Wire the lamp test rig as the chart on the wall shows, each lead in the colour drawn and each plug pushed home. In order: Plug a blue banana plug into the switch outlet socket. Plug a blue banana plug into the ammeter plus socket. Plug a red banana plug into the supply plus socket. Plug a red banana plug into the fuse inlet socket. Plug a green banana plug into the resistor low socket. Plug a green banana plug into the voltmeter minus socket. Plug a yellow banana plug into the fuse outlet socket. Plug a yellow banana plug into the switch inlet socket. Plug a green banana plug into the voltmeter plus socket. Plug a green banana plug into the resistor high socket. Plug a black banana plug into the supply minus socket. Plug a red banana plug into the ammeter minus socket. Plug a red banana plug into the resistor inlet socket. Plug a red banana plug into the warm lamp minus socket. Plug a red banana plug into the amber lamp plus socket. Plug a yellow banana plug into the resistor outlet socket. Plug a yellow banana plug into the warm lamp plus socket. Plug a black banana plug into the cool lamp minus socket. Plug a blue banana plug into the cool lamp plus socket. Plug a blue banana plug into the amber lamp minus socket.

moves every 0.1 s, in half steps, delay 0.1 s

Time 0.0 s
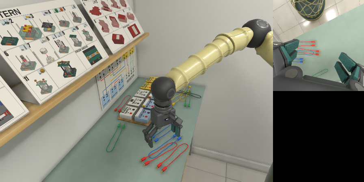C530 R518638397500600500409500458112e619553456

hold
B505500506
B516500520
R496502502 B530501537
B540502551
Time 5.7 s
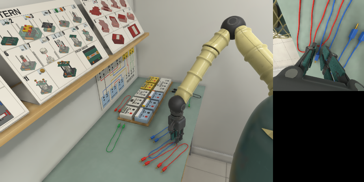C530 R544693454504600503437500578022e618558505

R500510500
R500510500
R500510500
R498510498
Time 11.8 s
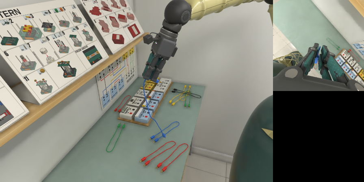C530 R508575417459591494484500599011e640514471

hold
hold
hold
hold
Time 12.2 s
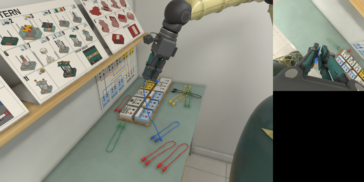C530 R508575417459591494484500599011e640514471

hold
hold
hold
hold
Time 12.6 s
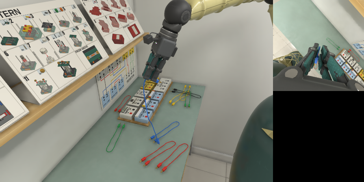C530 R508575417459591494484500599011e640514471

hold
hold
hold
hold
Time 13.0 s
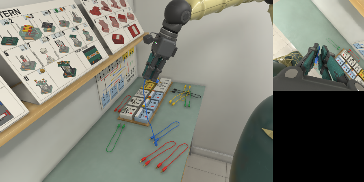C530 R508575417459591494484500599011e640514471

hold
hold
hold
hold
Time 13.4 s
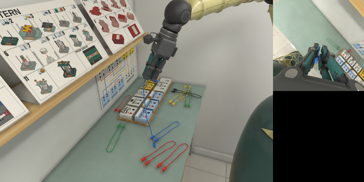C530 R508575417459591494484500599011e640514471

hold
hold
hold
hold
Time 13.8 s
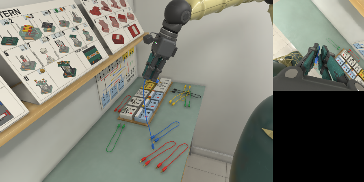C530 R508575417459591494484500599011e640514471

hold
hold
hold
hold
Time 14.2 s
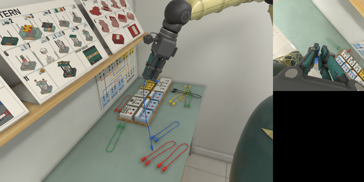C530 R508575417459591494484500599011e640514471

hold
hold
hold
hold
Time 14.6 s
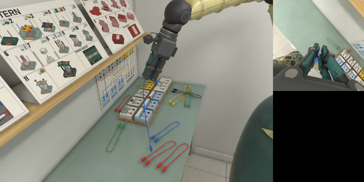C530 R508575417459591494484500599011e640514471

hold
hold
hold
hold
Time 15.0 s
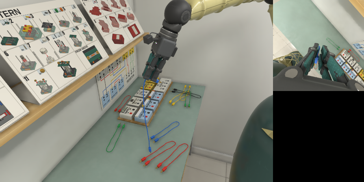C530 R508575417459591494484500599011e640514471

hold
hold
hold
hold
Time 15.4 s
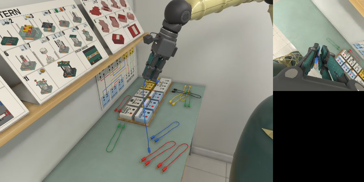C530 R508575417459591494484500599011e640514471

hold
hold
hold
R506500515
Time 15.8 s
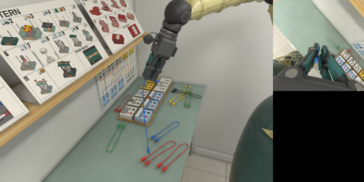C530 R508575417459591494484500599011e640514471

R516498535
R528496559498502502500
R539496580498504504500
R549496599499508508500
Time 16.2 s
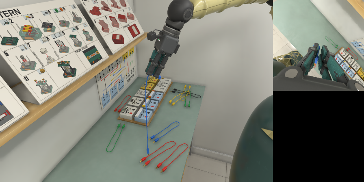C530 R514575429457590493485500599011e650519478

R556494615499512510500
R561492620499516514500e608540533
R561492620500518516500
R561494620502520516500
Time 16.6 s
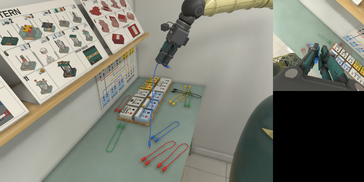C530 R527573456447585497496501600011e673529487

R559500620502520518500
R561508618502520518500
R564518614504522518500
R559530606504522518500
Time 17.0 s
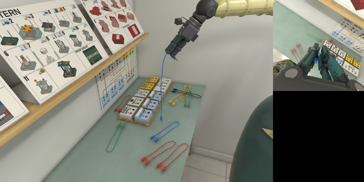C530 R538575479438578505509501600011e690539491

R553544599504520518500
R545566588504520518500
R540586572506520517500
R529600547506522517500
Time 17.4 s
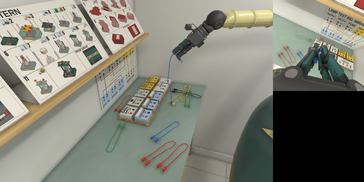C530 R551589502428567519526500597011e712558494

R517608524506522515500
R503610512508520515500e510544517
R493606509508518515500e495546527
R480604518507516513500
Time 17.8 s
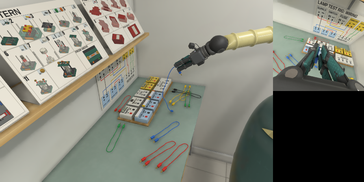C530 R553613506425557533540500592011e715569498

R465598528508516515500e448518538
R450590537508518515500e421490536
R436580543510520515500e393474537
R425570552512520515500e371466536
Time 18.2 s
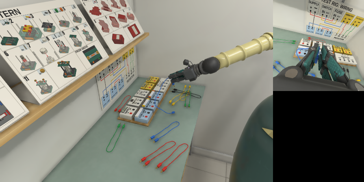C530 R543633515424546546552500585011e699569506

R418558559512520515500e365484538
R414546563512520515500e374518543
R412540566512520517500e380540543
R412542566514520517500e379548537
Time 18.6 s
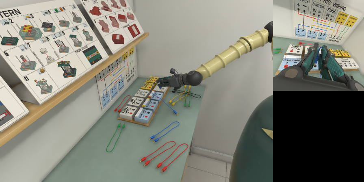C530 R525644529428534560564500577011e672570514

R412546562514520515500
R414550557514520515500
R415556555515520512500
R425564550513518511500
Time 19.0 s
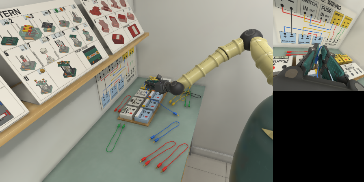C530 R509654541434522572574500567011e652579519

R442570538511514509500
R460568522509510507500
R477562510507506505500
R488550503
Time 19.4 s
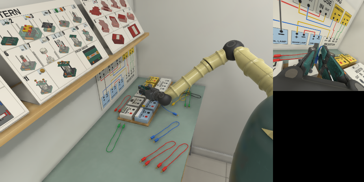C530 R498669549440512579580500560011e632594521

R494536499
R496522496e488508499
R498510496
hold
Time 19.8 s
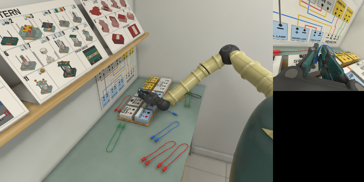C530 R497676549441511580580500560011e627600521

hold
hold
hold
hold
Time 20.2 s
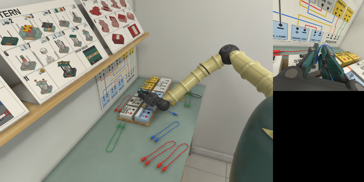C530 R497676549441511580580500560011e627600521

hold
hold
hold
hold
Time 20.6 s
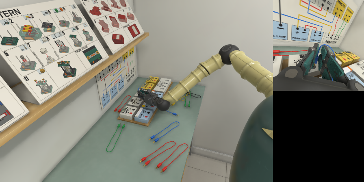C530 R497676549441511580580500560011e627600521

hold
hold
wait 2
R498502498
hold
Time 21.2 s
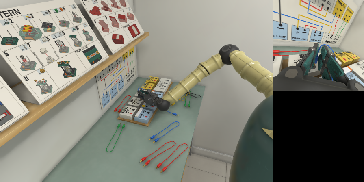C530 R497676549441511580580500560011e627600521

R498504498
hold
R500504500
R500504500
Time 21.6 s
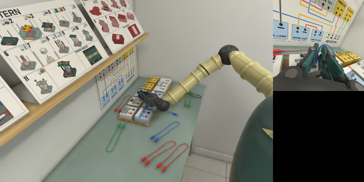C530 R496677549441511580580500560011e627601521

R500504498
R500504498
R500508496
R500510496
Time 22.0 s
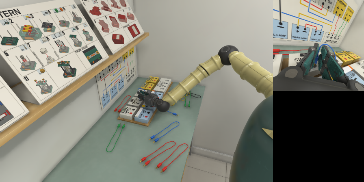C530 R496678549441511580580500560011e626601521

R500514496
R500516496
R500516496
R500518496
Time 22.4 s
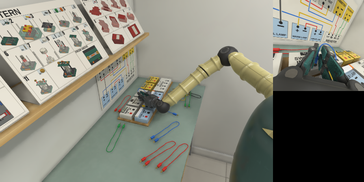C530 R496679549441510580580499559011e626602521

R498500500500500500500
R498498500498500498500
hold
hold
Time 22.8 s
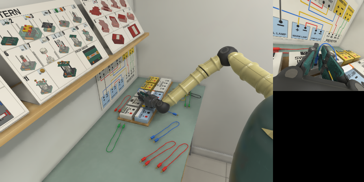C530 R496680549441511580581499559011e626602521

hold
hold
R500498498
R502498496498500500500
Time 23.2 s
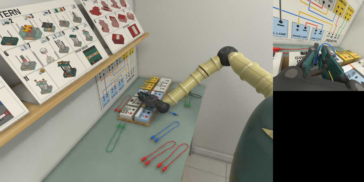C530 R496680549441511580581499559011e626602521

hold
R502500498
R502504498
R502506498
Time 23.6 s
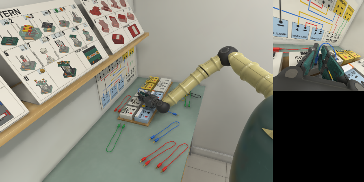C530 R497680549441511580581500559011e626603521

R502510498
R500512498
R500516498
R500516498
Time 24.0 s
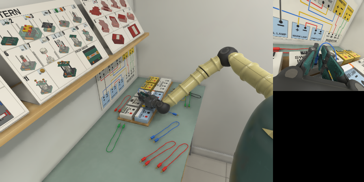C530 R497681549441510580581500559011e626604521

R500514498
R500516498
R500520498
R498520498496498498500
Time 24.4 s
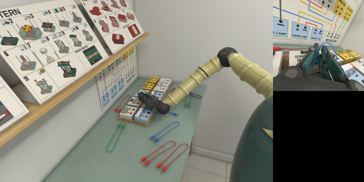C530 R497681548441509580581500559011e625604521

R498502502500500500500
R498502500498500498500
hold
hold
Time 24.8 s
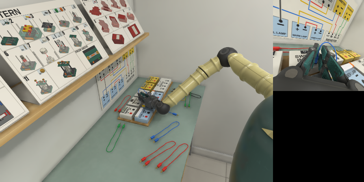C530 R497681549441510580581500559011e626604521

R498502500
hold
R500500500500500500500
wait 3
R498500500500500500514
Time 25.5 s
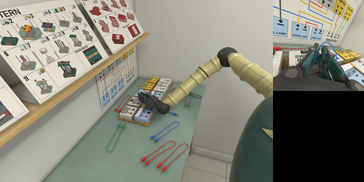C530 R497681549441510580581500559011e626604521

R498500500500500500511
hold
hold
hold
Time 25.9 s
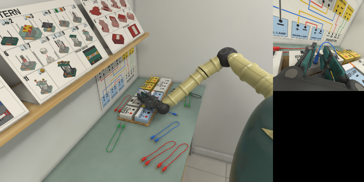C530 R497681549441510580581500559022e626604521

R504500496
R507500491498498498500
R512494485
R519488474
R528484463498500500500
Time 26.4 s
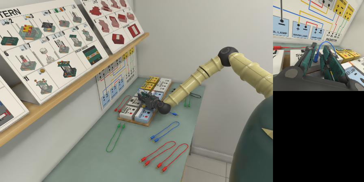C530 R498681547441511580580500560022e627603522

R534478456
R533464454493500495500
R533448452485500488505
R532434460476498482500
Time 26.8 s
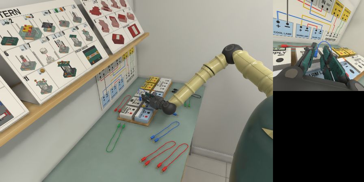C530 R505676538441514579580500560022e633598522

R531428469469498475500
R542442475463498470500e560396476
R556464476458496468500
R570484477456496466500
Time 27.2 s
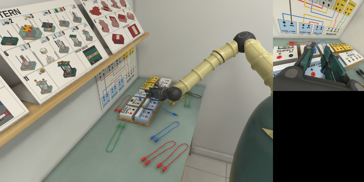C530 R515661530445545570579499561027e650575518

R574498478456496464503
R571508482456496464500
R569514483456496464500
R567524483458496464500
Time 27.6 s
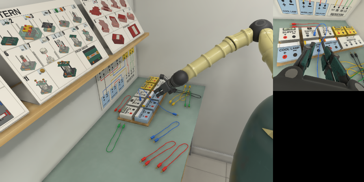C530 R529661526457574552577499564030e660565513

R563534485458498464503e516500498
R553548490458498462500e499518508
R543560491458496462500
R530566495458496464500
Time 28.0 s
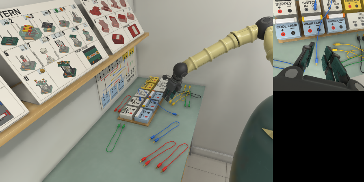C530 R543668523478594525575499566033e664564512

R518572498462496466503
R506568499469498473500
R498556498478498478500
R498540498487498487500
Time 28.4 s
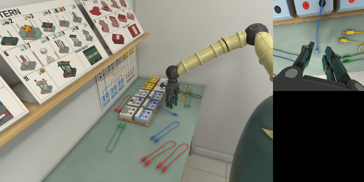C530 R547683522502600498573500568036e654573517

R498530498493500495500
R498518500
hold
hold
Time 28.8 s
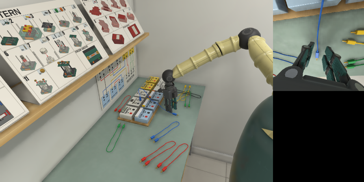C530 R547691522508599491573500569036e648577518

hold
R500500498500496500486
R498506498500484500500
R496510496500474500500
